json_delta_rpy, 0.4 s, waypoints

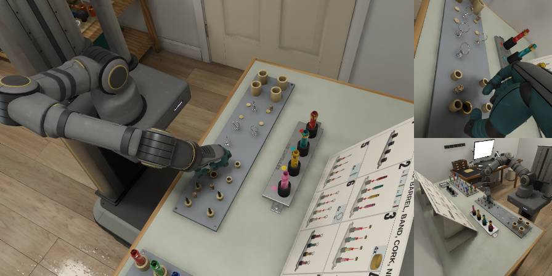R 430 -72 889, 0 0 -100, 52 85 0, 15, tips 14 20 91, 14 58 92, 5 36 62. Base. Camera 731 -416 1636, -39 45 -80, 84 53 -12

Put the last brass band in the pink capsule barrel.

{"arm": {"position": {"x": 0.7, "y": 0.9, "z": -32.9}, "thumb": {"thumb_x": -0.4, "thumb_y": 0.2, "thumb_z": 0.0}, "index": {"index_x": -0.1, "index_y": -0.6, "index_z": 0.0}, "middle": {"middle_x": 0.0, "middle_y": 0.1, "middle_z": -0.7}}, "base": {"forward": 0.2, "left": 0.0, "turn_left": 0.0}}
